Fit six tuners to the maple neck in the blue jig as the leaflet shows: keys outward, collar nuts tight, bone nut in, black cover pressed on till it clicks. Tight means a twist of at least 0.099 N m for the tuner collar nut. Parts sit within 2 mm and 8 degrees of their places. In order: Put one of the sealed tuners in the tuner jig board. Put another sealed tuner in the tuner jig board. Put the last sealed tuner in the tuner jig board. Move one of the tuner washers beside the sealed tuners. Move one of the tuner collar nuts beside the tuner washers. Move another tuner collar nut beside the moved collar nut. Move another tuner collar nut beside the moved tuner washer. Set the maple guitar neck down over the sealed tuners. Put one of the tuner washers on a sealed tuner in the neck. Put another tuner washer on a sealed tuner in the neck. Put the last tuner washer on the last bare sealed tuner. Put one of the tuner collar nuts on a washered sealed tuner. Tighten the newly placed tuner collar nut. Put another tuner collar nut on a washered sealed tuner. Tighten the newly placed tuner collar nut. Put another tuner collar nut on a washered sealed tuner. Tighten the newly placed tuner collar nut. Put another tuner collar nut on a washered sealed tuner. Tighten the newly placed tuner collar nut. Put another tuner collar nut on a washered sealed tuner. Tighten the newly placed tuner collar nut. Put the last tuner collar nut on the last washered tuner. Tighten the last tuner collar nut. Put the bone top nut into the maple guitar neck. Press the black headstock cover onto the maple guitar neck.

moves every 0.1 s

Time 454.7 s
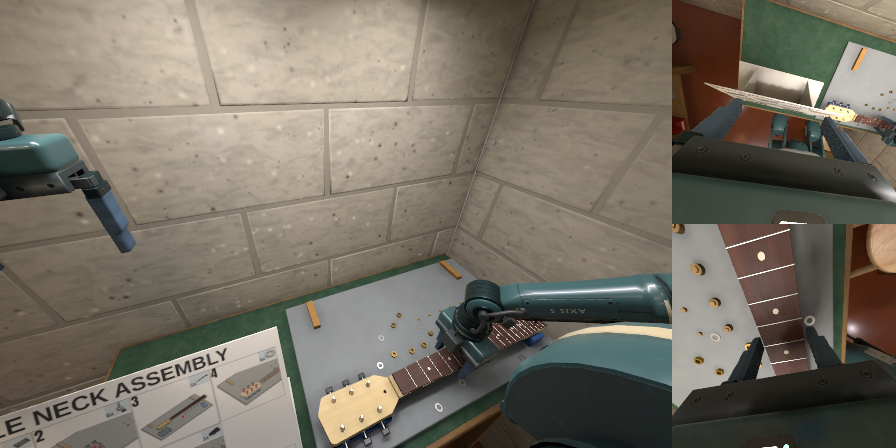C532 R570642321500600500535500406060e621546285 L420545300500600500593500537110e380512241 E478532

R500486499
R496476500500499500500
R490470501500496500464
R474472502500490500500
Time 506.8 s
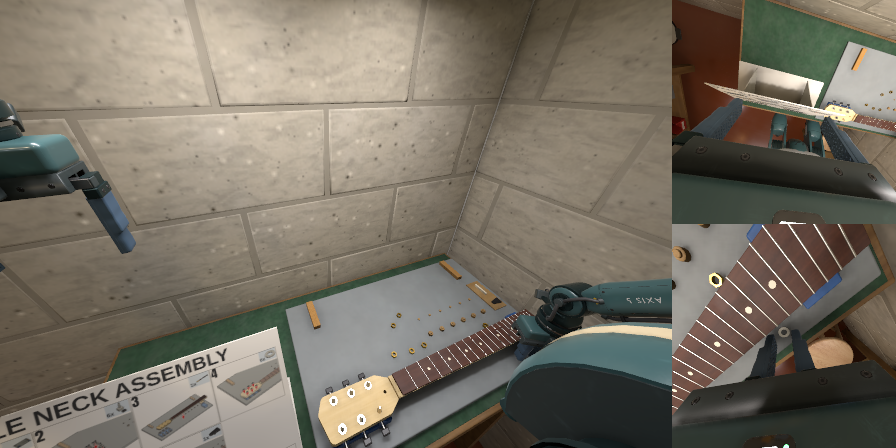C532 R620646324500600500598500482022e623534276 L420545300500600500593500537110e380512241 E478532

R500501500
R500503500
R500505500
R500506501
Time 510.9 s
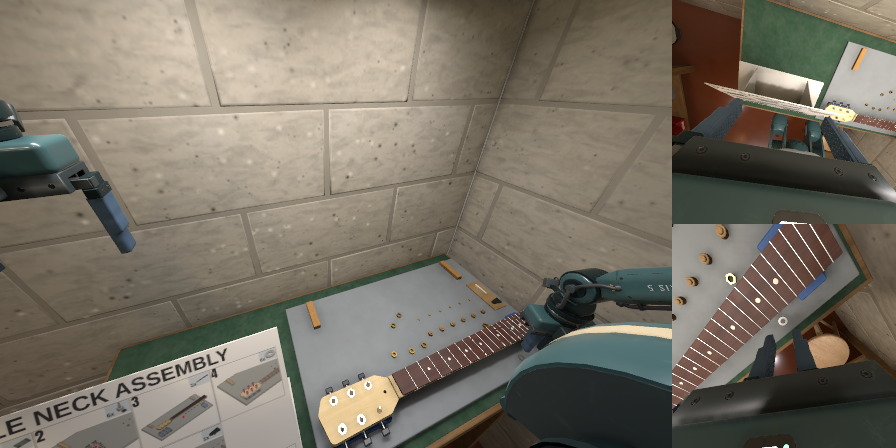C532 R620636324500600500598500482024e624528272 L420545300500600500593500537110e380512241 E478532

R500503502500495500503
R499506503500491500500
R499509502500492500496
R500512501
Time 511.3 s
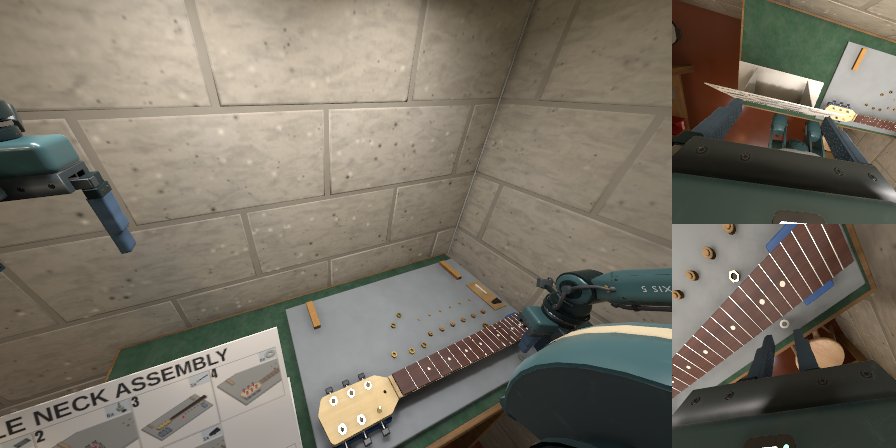C532 R620638325500600500600500491025e624529273 L420545300500600500593500537110e380512241 E478532

R500515500
R500516500
R500514499
R500512500
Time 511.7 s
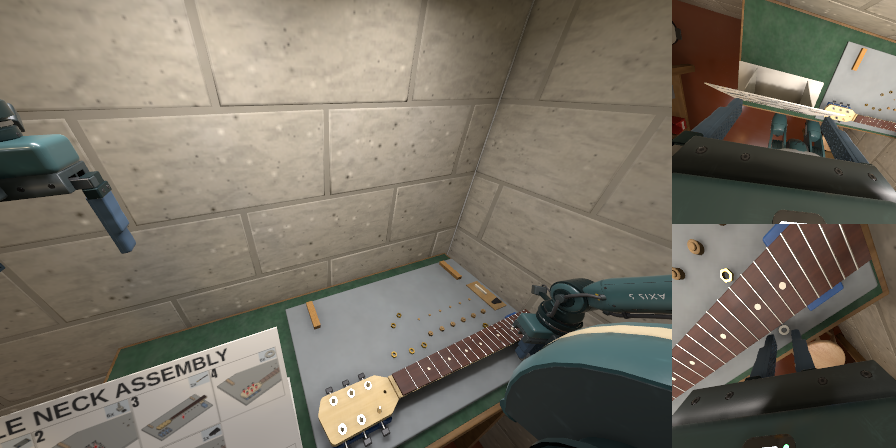C532 R620644325500600500600500492022e623533276 L420545300500600500593500537110e380512241 E478532

R500506500
R500502500
hold
hold
R500501500
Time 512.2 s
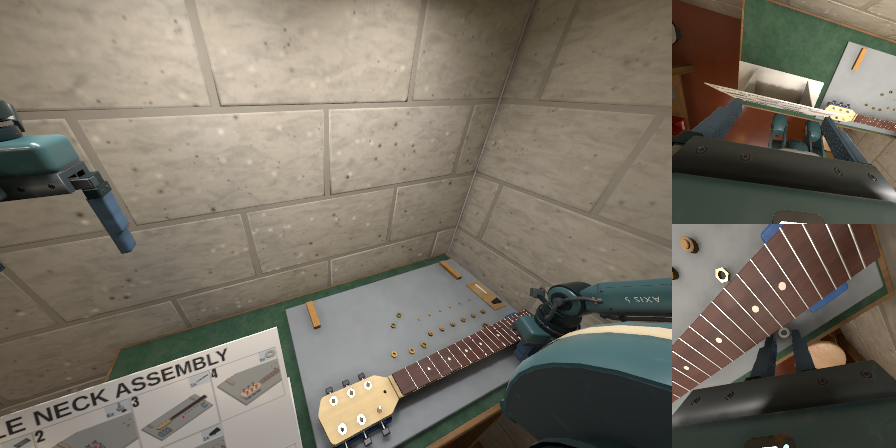C532 R620646325500600500600500492022e623534277 L420545300500600500593500537110e380512241 E478532

R500504500
R500506500
R500506500
R500505500
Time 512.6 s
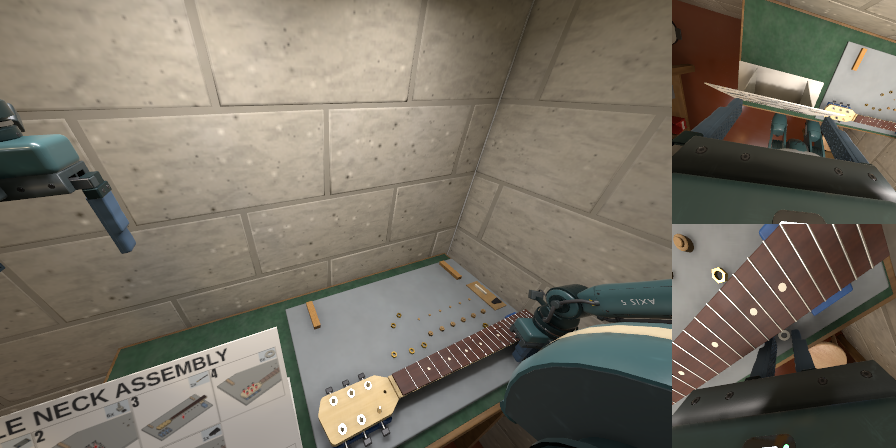C532 R620648325500600500600500492022e623535277 L420545300500600500593500537110e380512241 E478532

R500505500
R500506500
R500500500
hold
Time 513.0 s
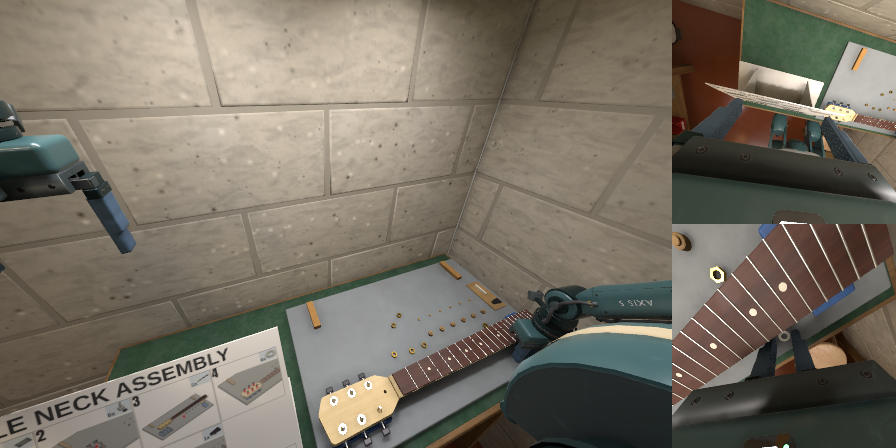C533 R621649324500600500600500492022e625537277 L422546298500600500593500538110e382513239 E478532

hold
hold
hold
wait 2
R500500500500500500491
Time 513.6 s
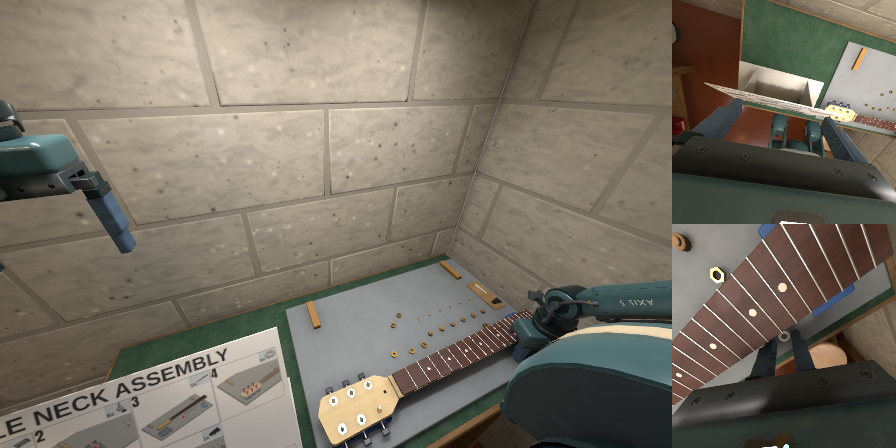C532 R620649325500600500600500492022e623536278 L420545300500600500593500537110e380512241 E478532

hold
hold
R500500500500500500497
hold
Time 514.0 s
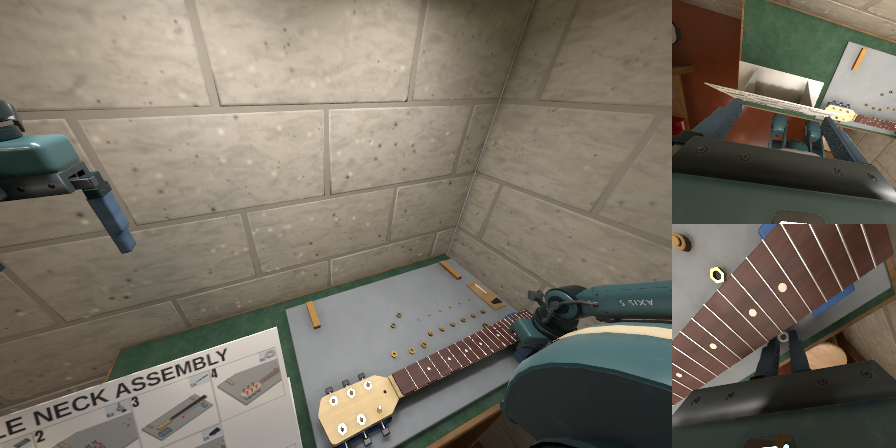C532 R620649325500600500600500492014e623536278 L420545300500600500593500537110e380512241 E478532

hold
hold
hold
R500500500500500500508
hold
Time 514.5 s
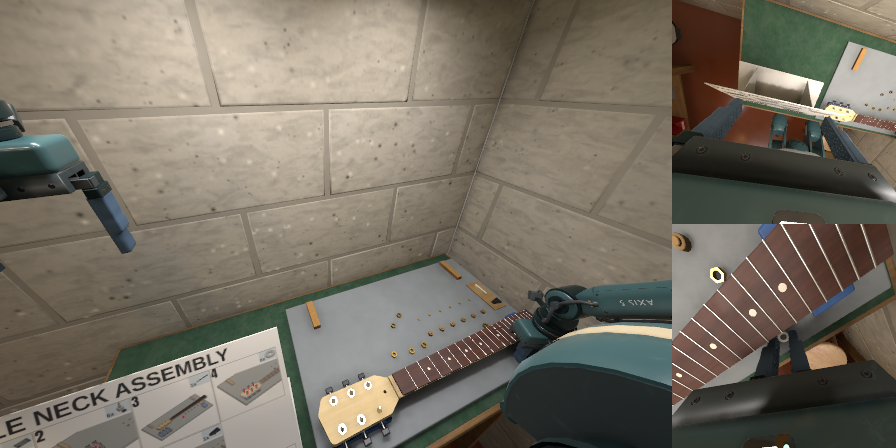C532 R620649325500600500600500492019e623536278 L420545300500600500593500537110e380512241 E478532

hold
hold
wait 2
R500494500
R500486500
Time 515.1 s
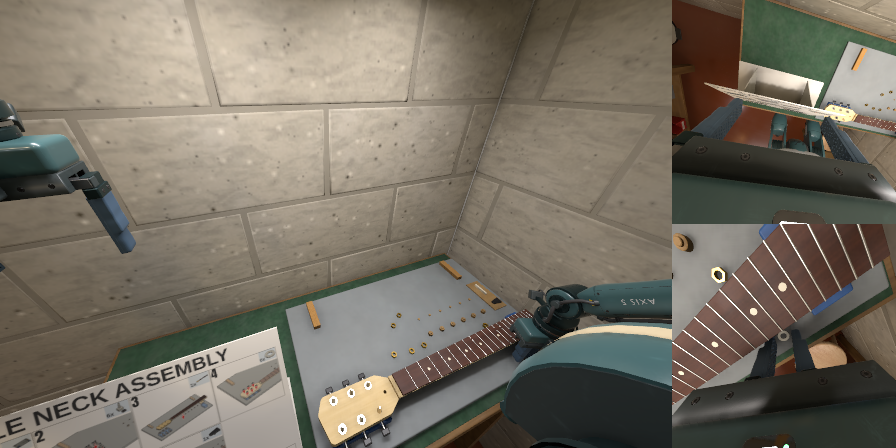C532 R620647325500600500600500492022e623535277 L420545300500600500593500537110e380512241 E478532

R501477500
R500472500
R500472500
R500478500500501501505
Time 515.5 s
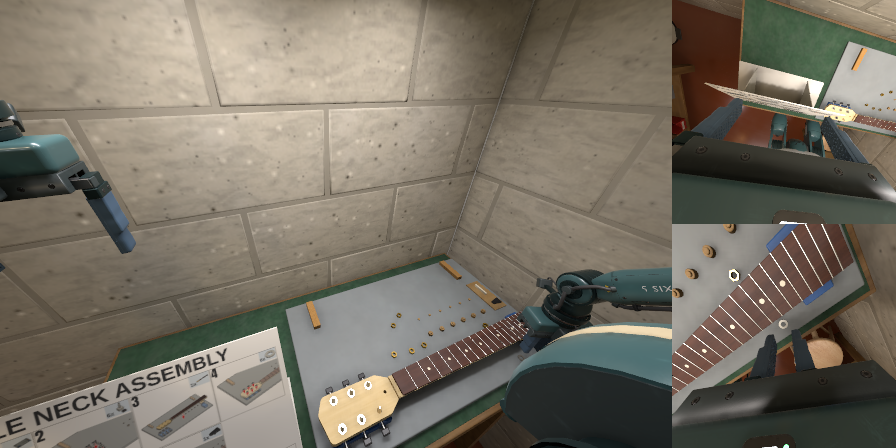C532 R620636325500600500600500492022e623529273 L420545300500600500593500537110e380512241 E478532

R501491500
R501502499
R500505499499500500497
hold
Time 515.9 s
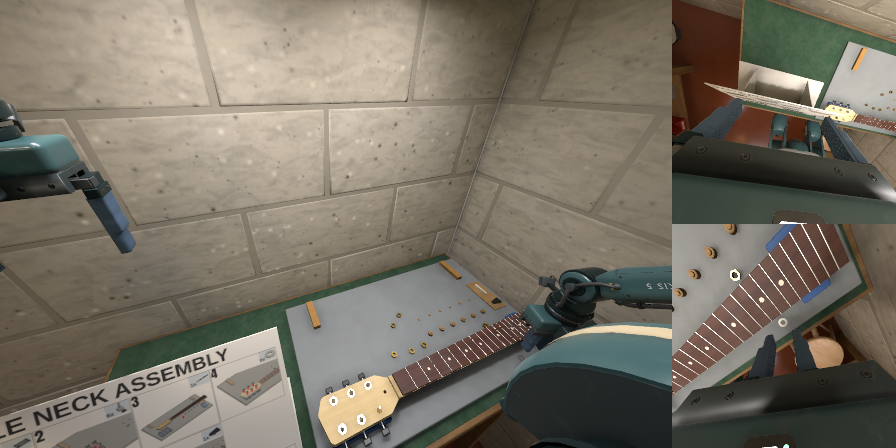C532 R620636325500600500600500491024e623528272 L420545300500600500593500537110e380512241 E478532

hold
hold
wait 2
R499503500500500500503
R498506500
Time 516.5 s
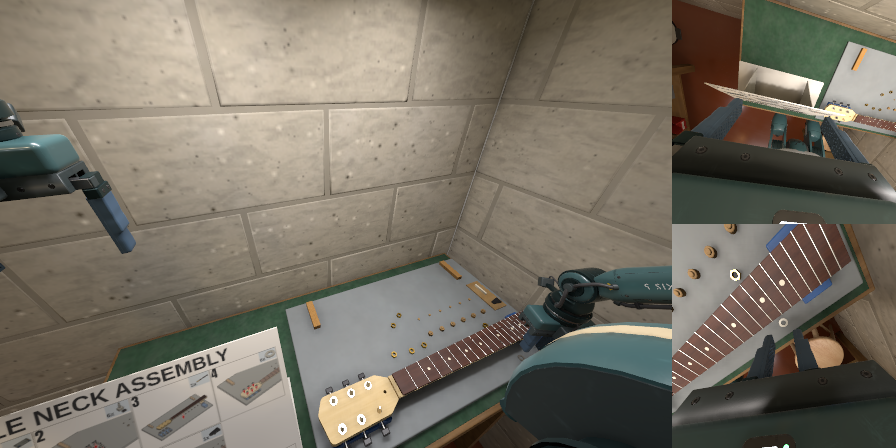C532 R620636325500600500600500491027e623528273 L420545300500600500593500537110e380512241 E478532

R499510500500500500495
R500512500
R500514500
R499515500
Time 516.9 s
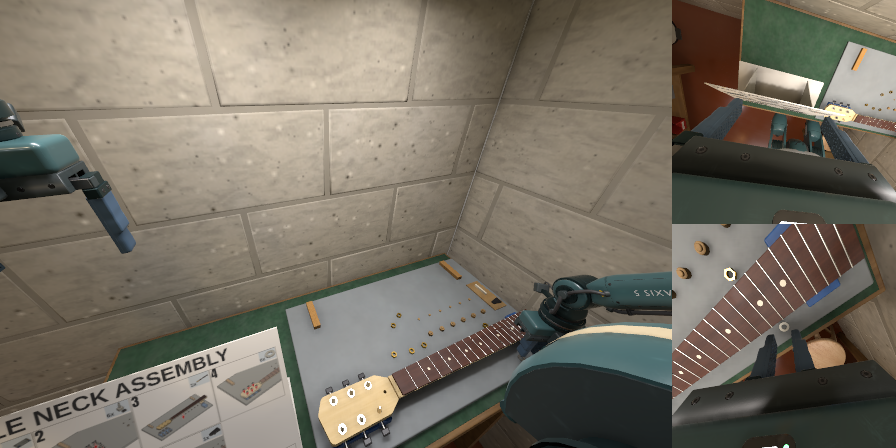C532 R619642325500600500600500491022e623531275 L420545300500600500593500537110e380512241 E478532

R500515500
R500512500
R500507500
R500502500
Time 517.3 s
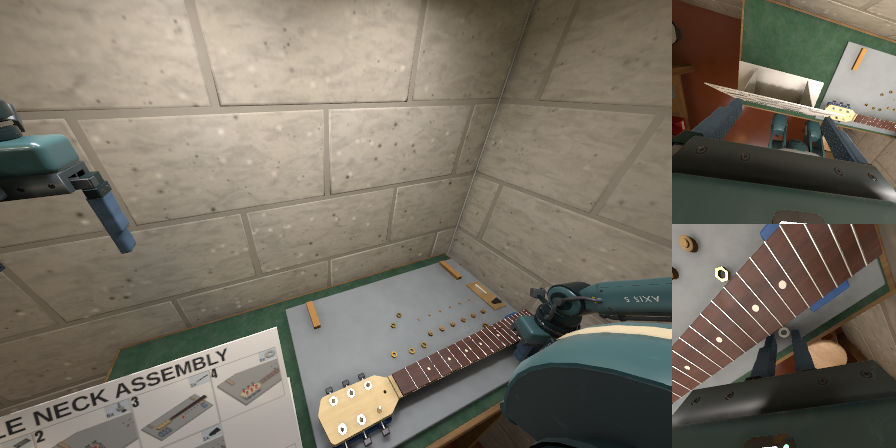C532 R619646325500600499600500491022e623534277 L420545300500600500593500537110e380512241 E478532

hold
hold
R500501500
R500503500
R500505500
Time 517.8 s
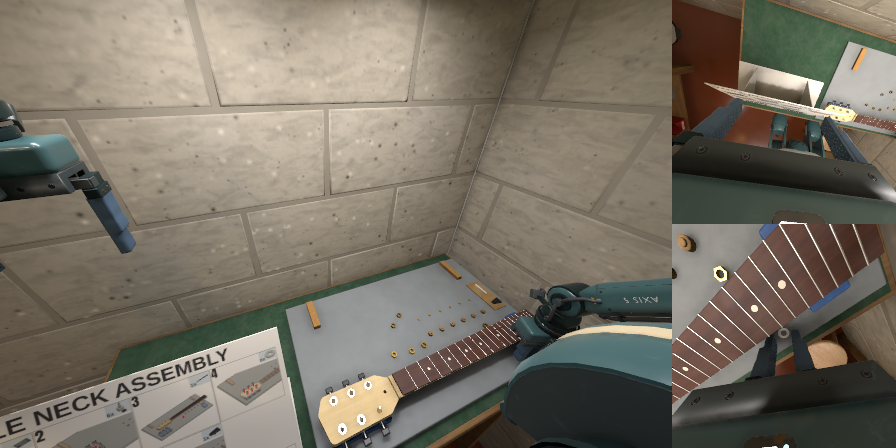C532 R620647325500600500600500491022e623534277 L420545300500600500593500537110e380512241 E478532

R500506500
R500506500
R500506500
R500505500
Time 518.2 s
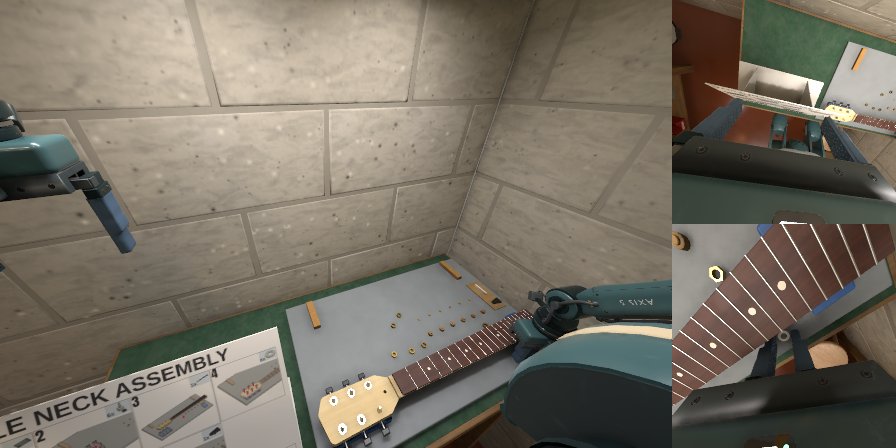C532 R620649325500600500600500491022e623536278 L420545300500600500593500537110e380512241 E478532

R500500500
hold
hold
hold
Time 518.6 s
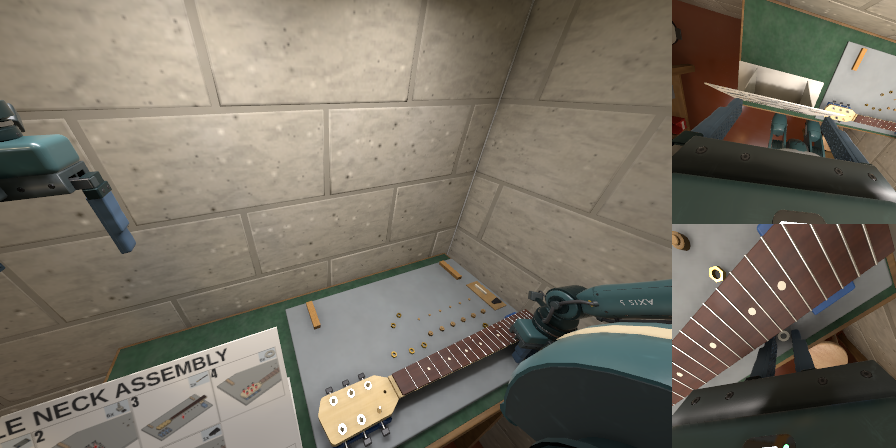C532 R619648325500600500600500491022e623536278 L420545300500600500593500537110e380512241 E478532

hold
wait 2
R500500500500500500491
hold
hold
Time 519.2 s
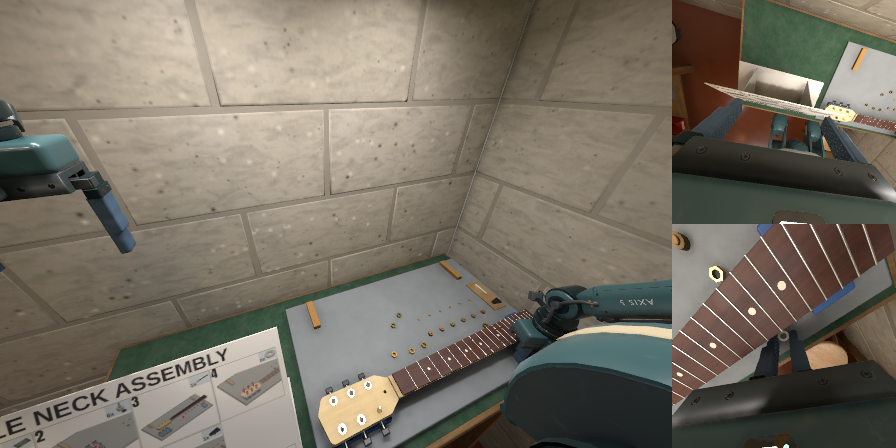C532 R620648325500600500600500491015e623536278 L420545300500600500593500537110e380512241 E478532

R500500500500500500497
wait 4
R500500500500500500508
hold
hold
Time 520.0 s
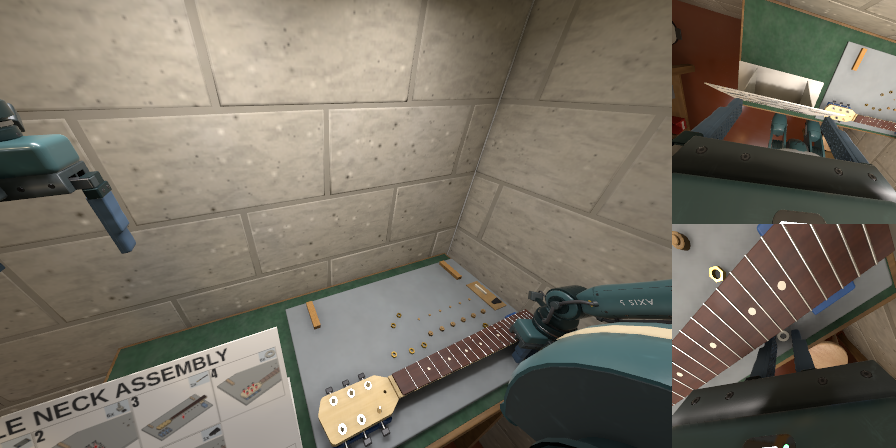C532 R620648325500600500600500491022e623536278 L420545300500600500593500537110e380512241 E478532

hold
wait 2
R500495500
R500489500
R500480500
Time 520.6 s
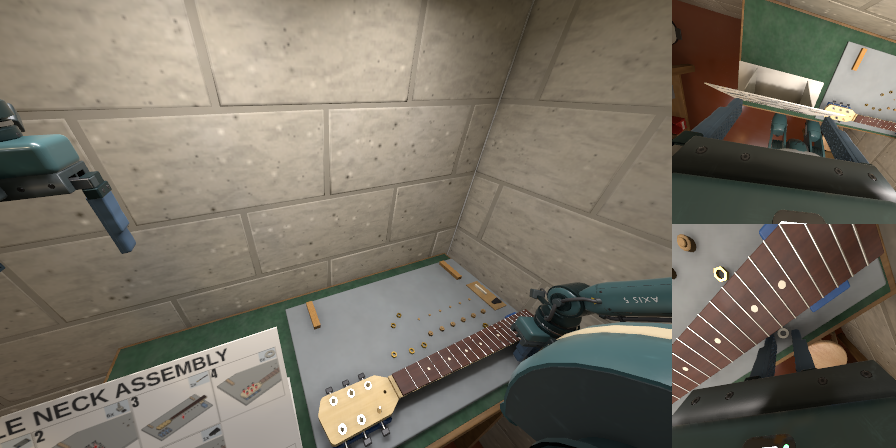C532 R619645325500600500600500491022e623534277 L420545300500600500593500537110e380512241 E478532

R500475500500500500505
R500474500
R500478501500500500497
R500488500
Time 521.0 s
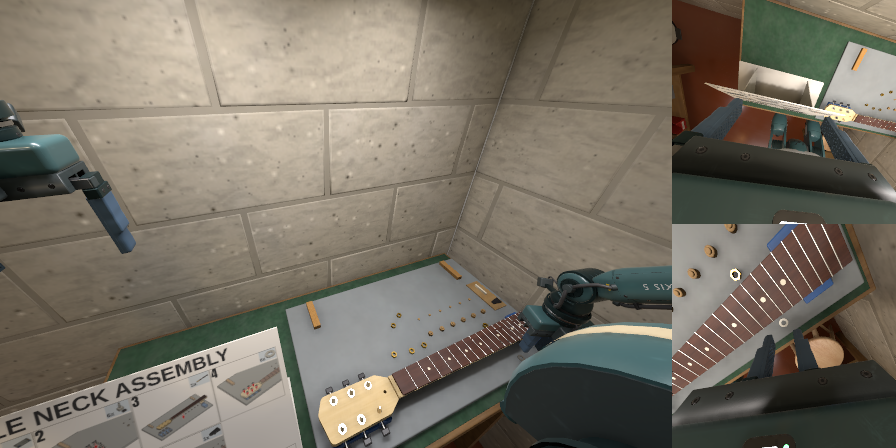C532 R620636325500600500600500491024e623528273 L420545300500600500593500537110e380512241 E478532

R500498500
hold
hold
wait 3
R500502501500500500503
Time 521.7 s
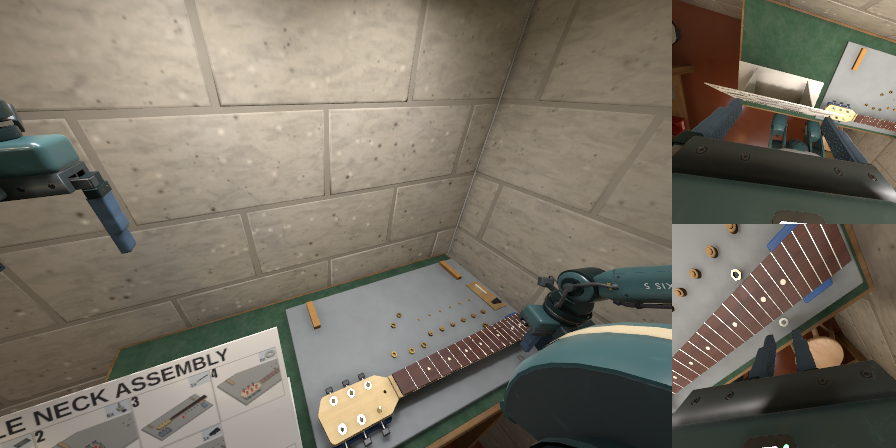C532 R619636325500600500600500491024e623527273 L420545300500600500593500537110e380512241 E478532

R499505501
R499509501500499500497
R500513500
R500515500
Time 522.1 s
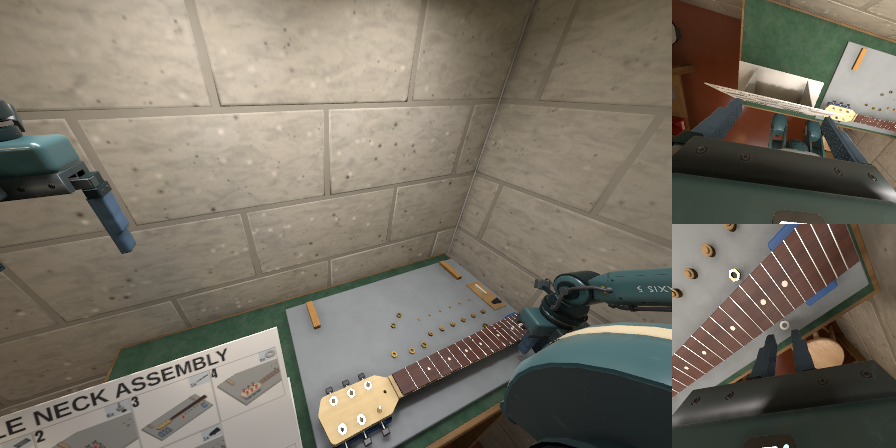C532 R619639325500600500600500492022e623530274 L420545300500600500593500537110e380512241 E478532

R500516500
R500514500
R499512499
R500507499
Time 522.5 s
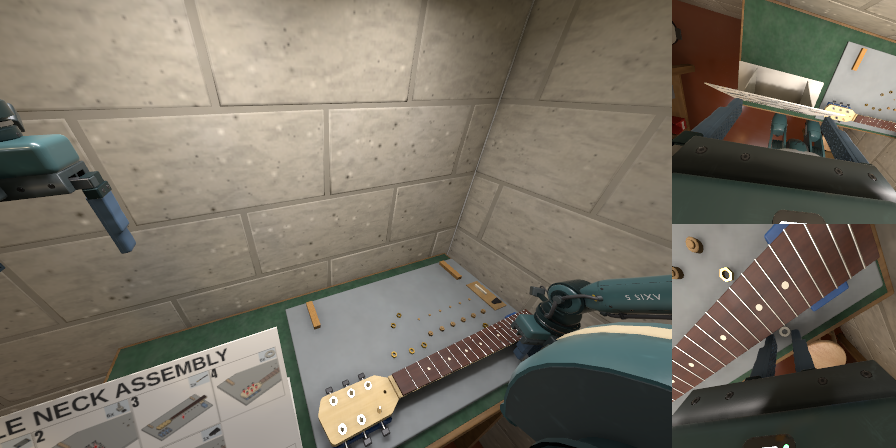C532 R619645325500600500600500492022e623533277 L420545300500600500593500537110e380512241 E478532

hold
hold
hold
R500501501
R500503501
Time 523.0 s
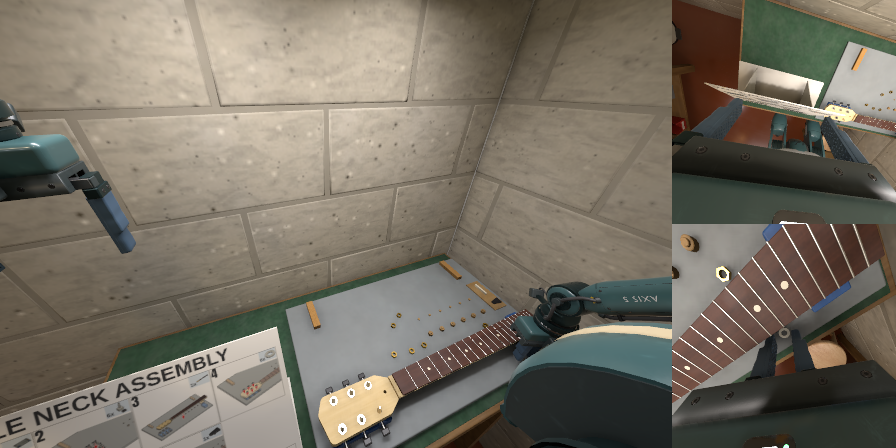C532 R619646325500600500600500492022e623534277 L420545300500600500593500537110e380512241 E478532

R500505500
R500506500
R500506500
R500506500
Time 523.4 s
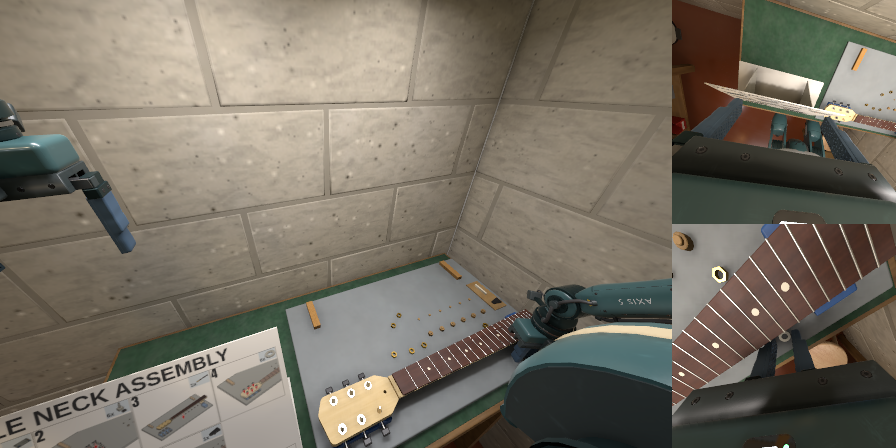C532 R619649325500600500600500492022e623536278 L420545300500600500593500537110e380512241 E478532

R500505500
R500500500
hold
hold
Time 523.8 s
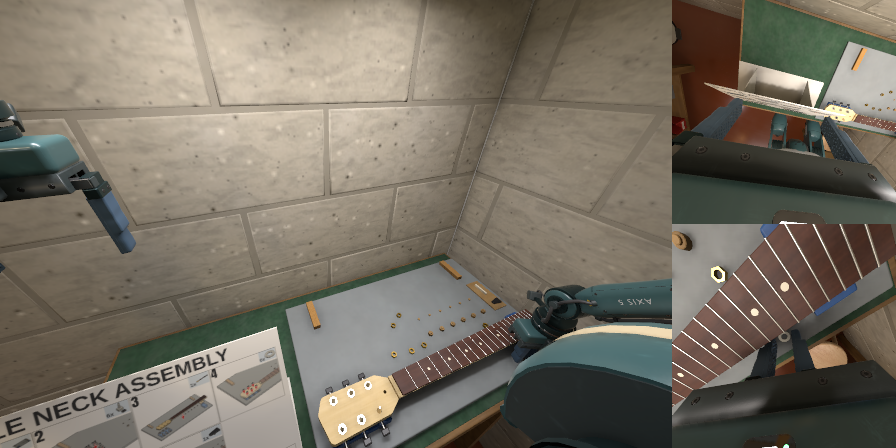C532 R619648325500600500600500492022e623536278 L420545300500600500593500537110e379512241 E478532

hold
hold
hold
hold
R500500500500500500491
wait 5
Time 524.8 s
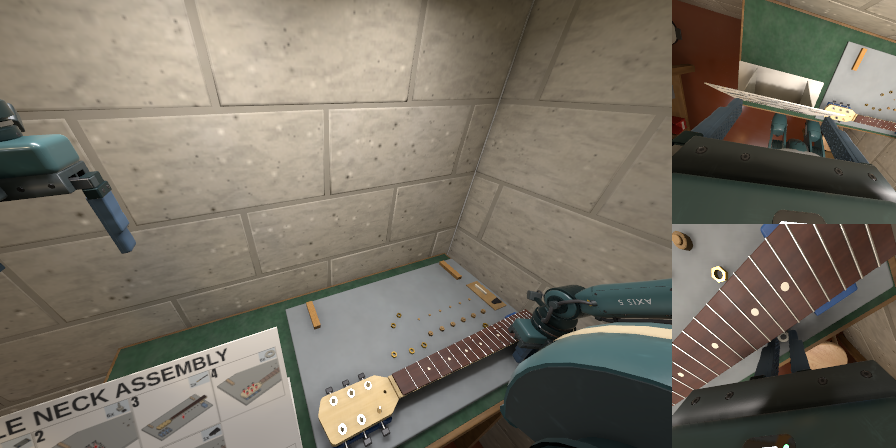C532 R619648325500600500600500492014e623536278 L420545300500600500593500537110e380512241 E478532

R500500500500500500497
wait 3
R500500500500500500508
hold
hold
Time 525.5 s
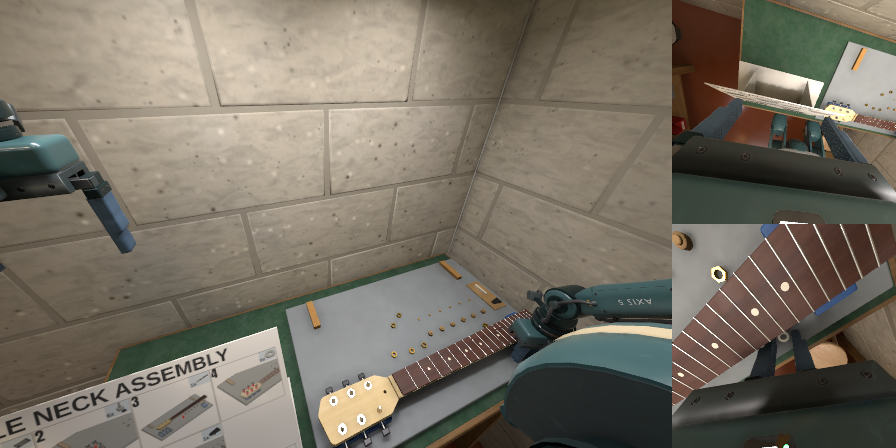C532 R619648325500600500600500492022e623536278 L420545300500600500593500537110e380512241 E478532

hold
hold
hold
R500500500500500500490
hold
hold
hold
hold
R500500500500500500497
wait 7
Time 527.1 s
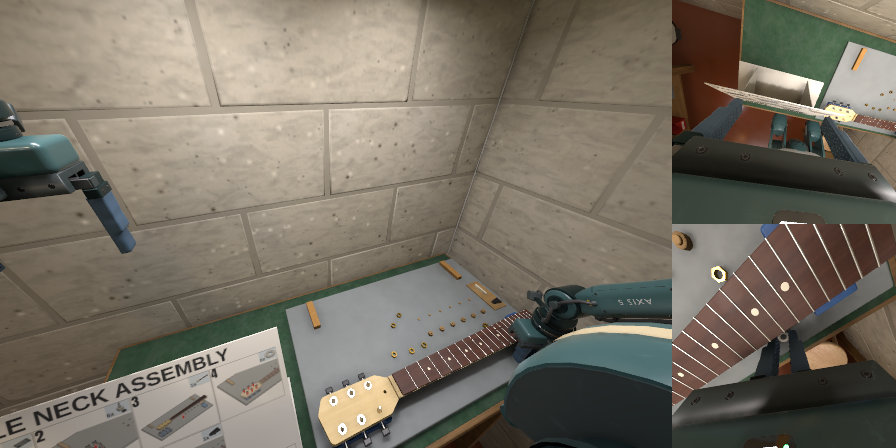C532 R619648325500600500600500492014e623536278 L420545300500600500593500537110e380512241 E478532

R500501500 L500497500
Re500498503 L500493500e500493500
Re499496505 L500488500e500487500
Re499495506 L500485500e499484500
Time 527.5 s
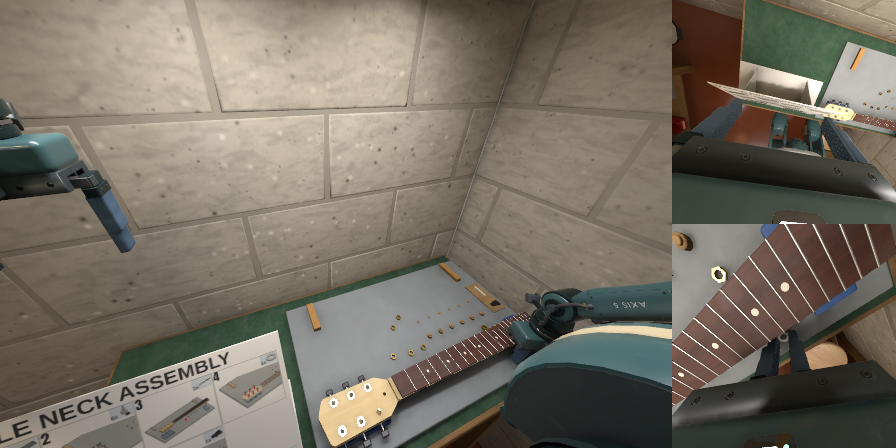C532 R622649328500600500600500493014e626535282 L423541301500600500592500538110e383509241 E478532

Re499495506 L500484500e500484500
R500500500e498495506 L500485500e500484500
Re499496504 L500487500e500487500
L500492500e500491500
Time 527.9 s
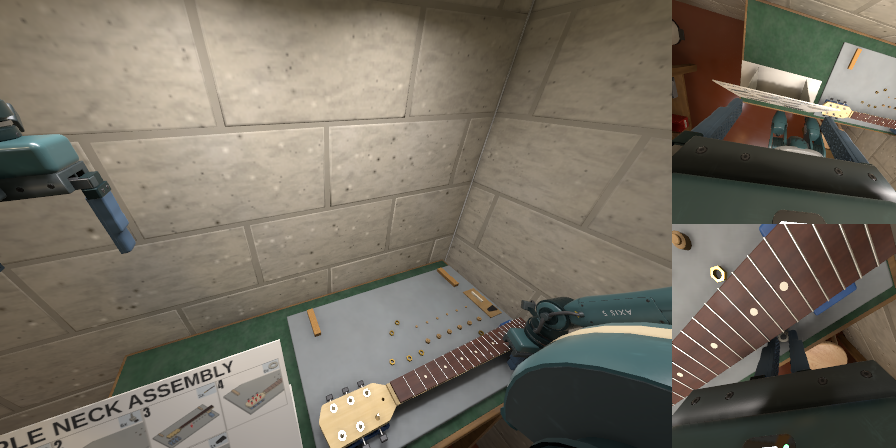C532 R619657330500600499600500492014e622541286 L420544303500600500593500538110e380511244 E478532

R499500500
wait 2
L500499500
hold
R500498500
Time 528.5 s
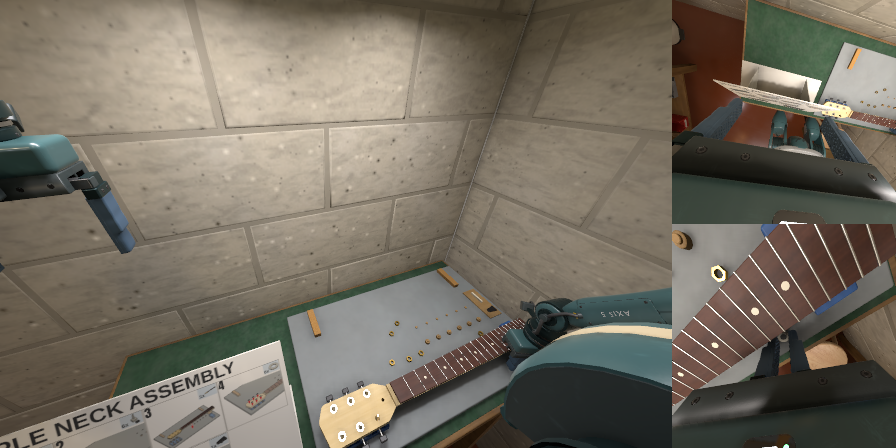C532 R619658330500600500600500492014e622542287 L420544303500600500593500538110e380511244 E478532

R500493500
R499485501
R497476501
R492468501
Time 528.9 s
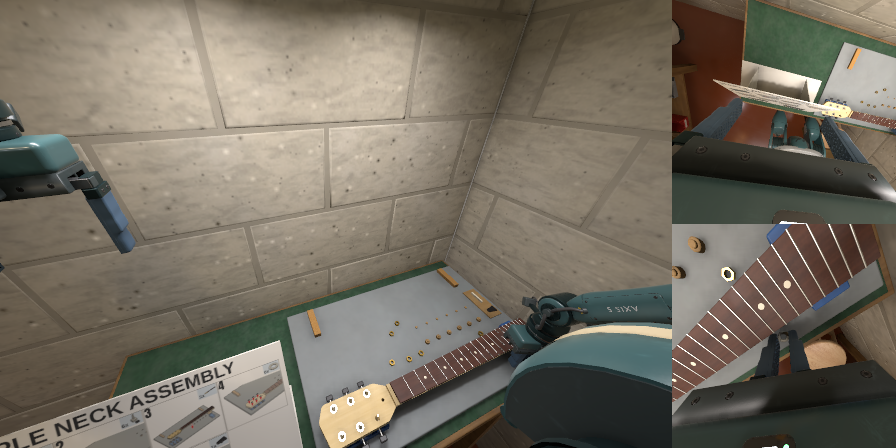C532 R619652330500600500600500492014e623538285 L420544303500600500593500538110e380511244 E478532

R483461502
R473459503
R463462503
R457468501500501501500
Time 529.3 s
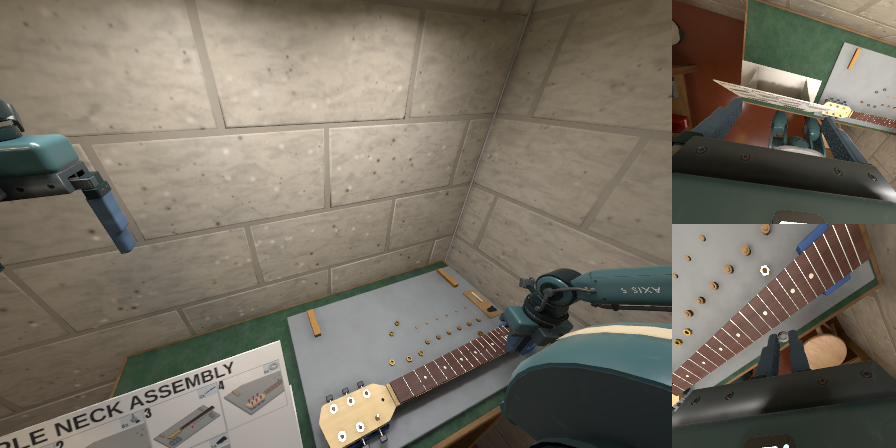C532 R608636331500600500600500492014e623529280 L420544303500600500593500538110e380511244 E478532

R452474498
R449480495
R447486492
R447490490
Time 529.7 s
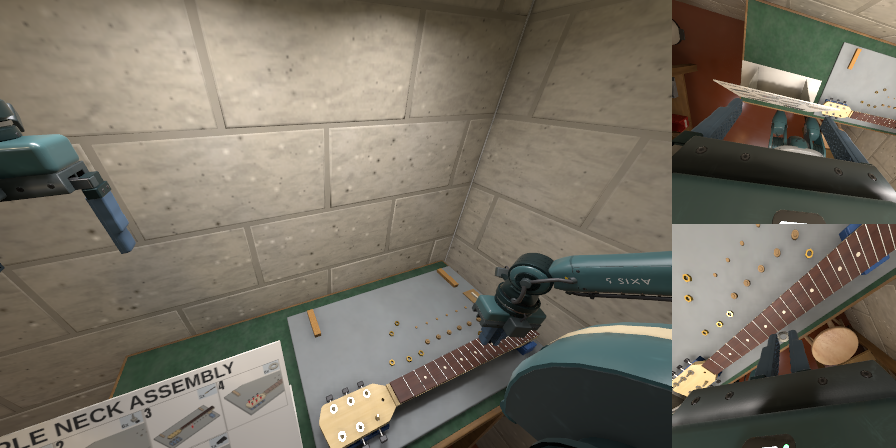C532 R587627329500600500600500491014e623528280 L420544303500600500593500538110e380511244 E478532

R447493487
R447495484
R448498482
R448501480
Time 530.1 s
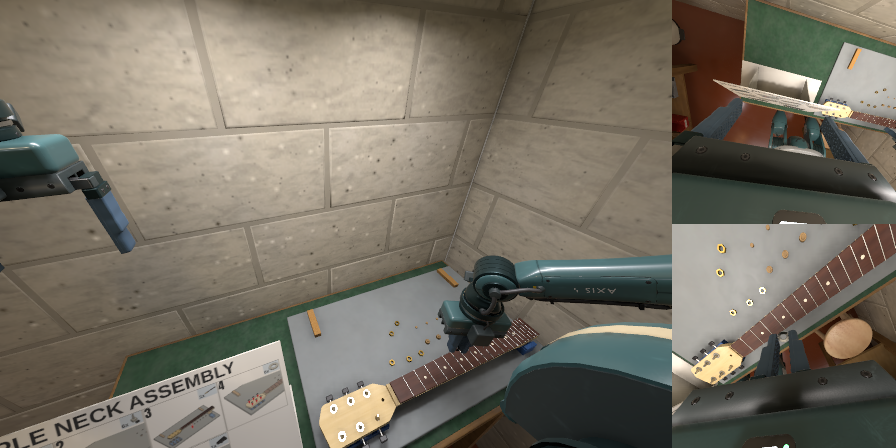C532 R565625323500600500600500491014e622538287 L420544303500600500593500538110e380511244 E478532

R450503478
R450505476
R451508475
R453511475
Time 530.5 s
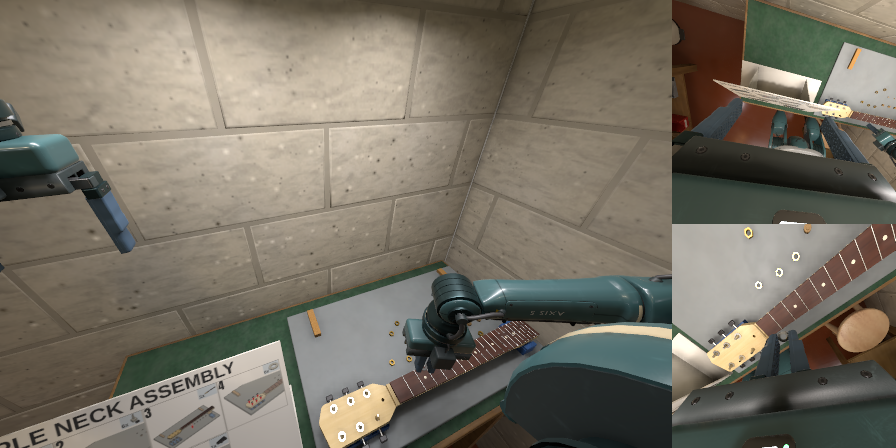C532 R545627314500600500600500491014e616558297 L420544303500600500593500538110e380511244 E478532

R456514475e468551522
R458517475500499501500e466547518
R465519479
R472522482
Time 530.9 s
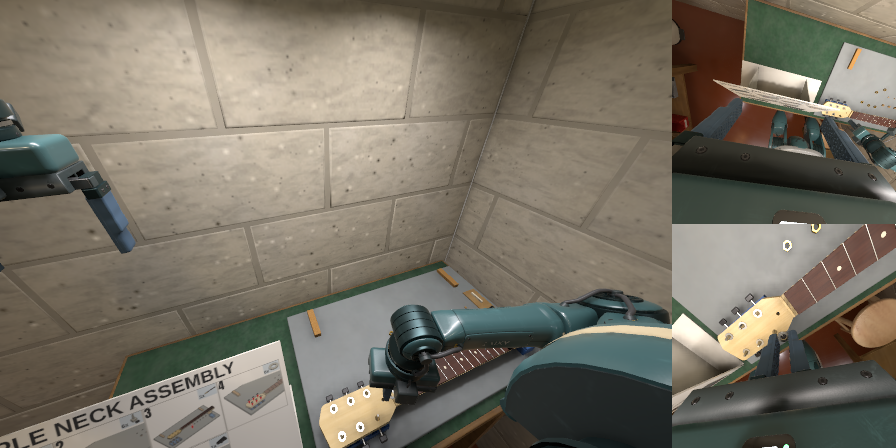C532 R527635304500600501600500492014e602578304 L420544303500600500593500538110e380511244 E478532

R482522488
R489520493
R495515497
R498510499
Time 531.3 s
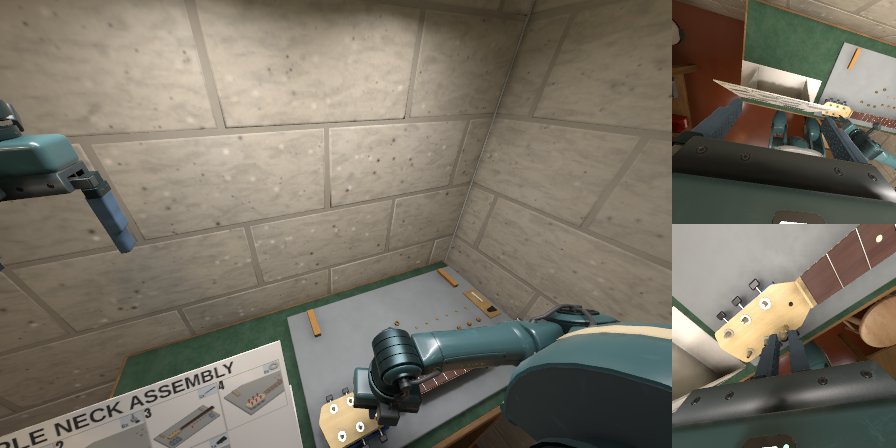C532 R522643300500600500600500492014e597585304 L420544303500600500593500538110e380511244 E478532

R500505500
R500502500
hold
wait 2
R502502499
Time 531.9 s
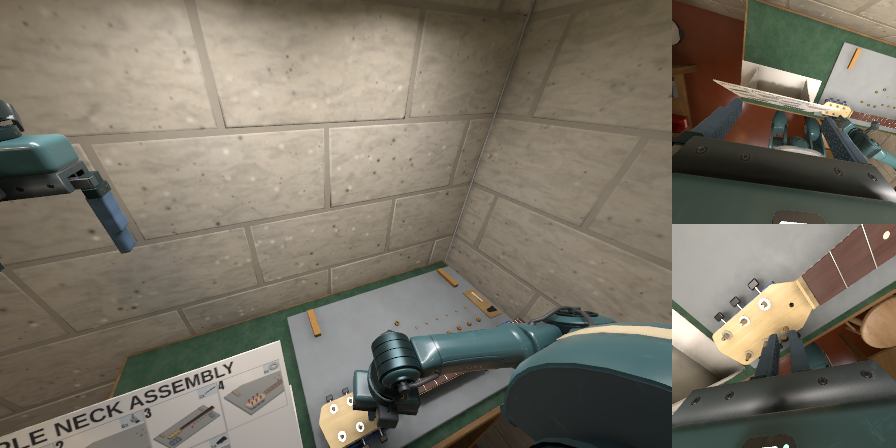C532 R522644300500600500600500492014e596586304 L420544303500600500593500538110e380511244 E478532

R503504499
R502505500
R501505500
R500505500
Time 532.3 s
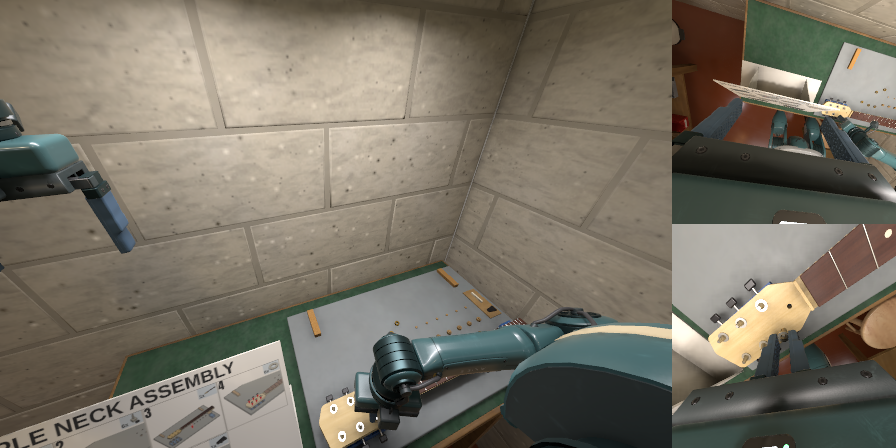C532 R523646300500600500600500492014e597586303 L420544303500600500593500538110e380511244 E478532

R500505500
R500505500
R500505500
R499505500
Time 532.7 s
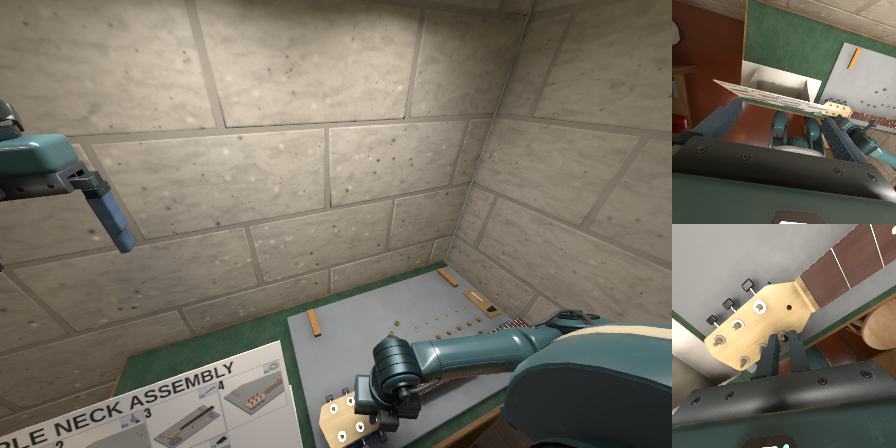C532 R523648300500600500600500492014e597586303 L420544303500600500593500538110e380511244 E478532

R499505500
R500505500
R500505500
hold
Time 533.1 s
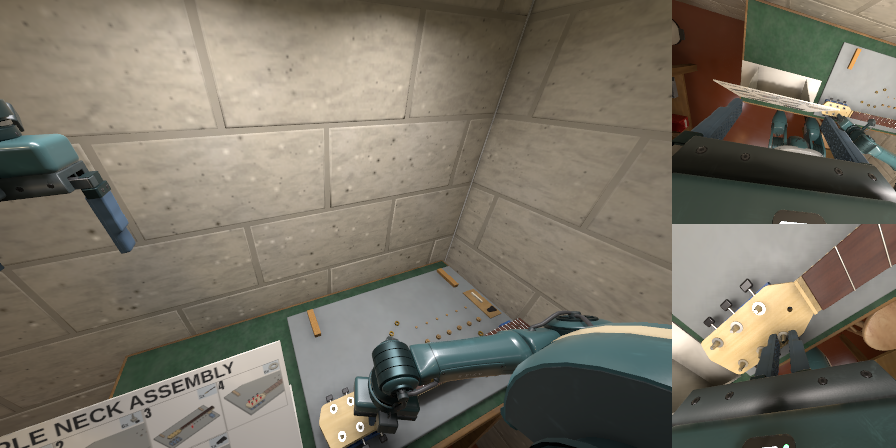C532 R523650300500600501600500492014e597587302 L420544303500600500593500538110e380511244 E478532

R500500500
hold
hold
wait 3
R500500500500500500508
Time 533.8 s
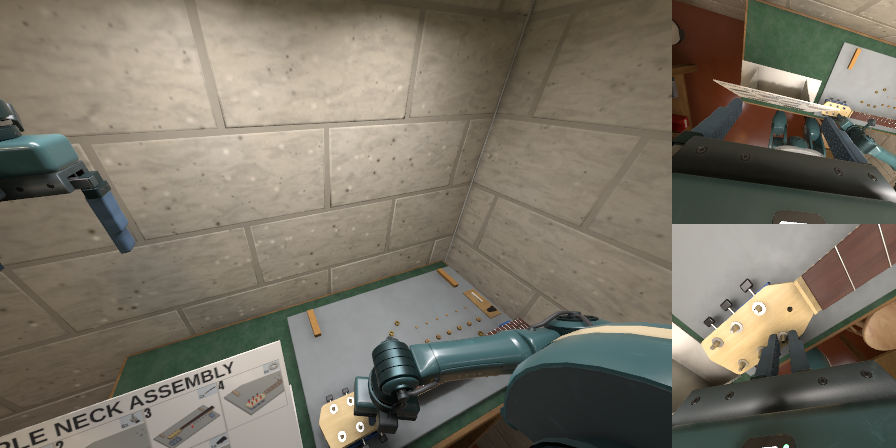C532 R523650300500600500600500492014e597587302 L420544303500600500593500538110e380511244 E478532

hold
hold
hold
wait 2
R500494500
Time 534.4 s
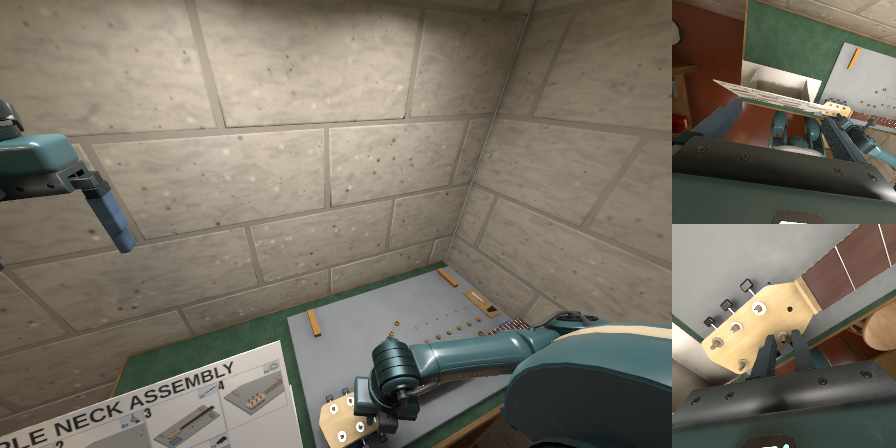C532 R523650300500600500600500492022e597587302 L420544303500600500593500538110e380511244 E478532

R501486501
R503479506500496500500
R506477513500489500500
R513483526500478500500
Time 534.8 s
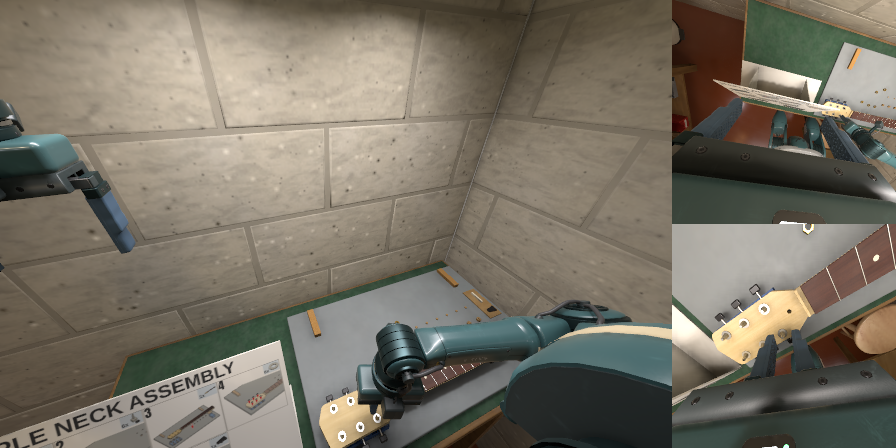C532 R524641304500600500600500503022e598583304 L420544303500600500593500538110e380511244 E478532

R518491539501468500500
R522501547501461500500
R523508549501458499500
R521516544501462499500
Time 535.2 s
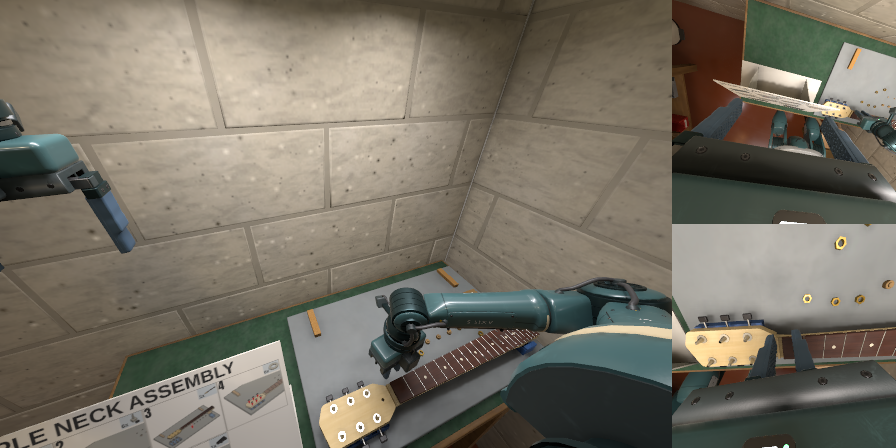C532 R533642323500600500584500554022e604572306 L420544303500600500593500538110e380511244 E478532

R517520538501468500500
R512523526501478500500
R507523515501486500500
R503519506501493500500
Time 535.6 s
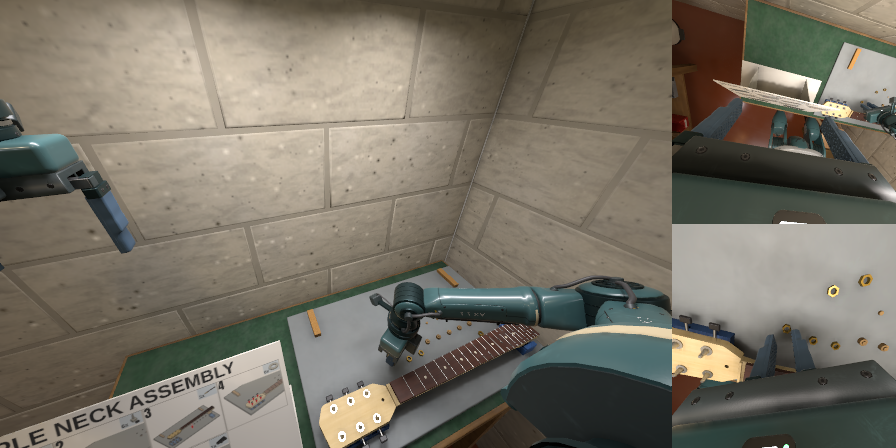C532 R538651332500600500565500576022e604572306 L420544303500600500593500538110e380511244 E478532

R501513502
R500507501
hold
R500500500
hold
R500500499500500500503
